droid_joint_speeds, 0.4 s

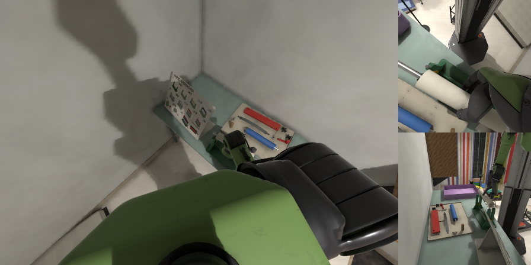R joints -21 11 123 -97 -119, 291 -282 223, 41 -62 -66, -37 55 -75, 37, tips 13 22 124, 24 73 126, 6 74 125, -11 43 55. Torso joints 940. Base. Camera 109 -19 914, 42 -13 -90, -29 -96 0

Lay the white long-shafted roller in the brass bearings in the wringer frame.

[0.01, 0.00, -0.06, 0.05, 0.05, 0.76, 0.000, 0.000, 0.000, 0.000, 0.000, 0.000, 0.000, 0.000, 0.000, 0.000, 0.000, 0.000, 0.000, 0.000, 0.000, 0.000]
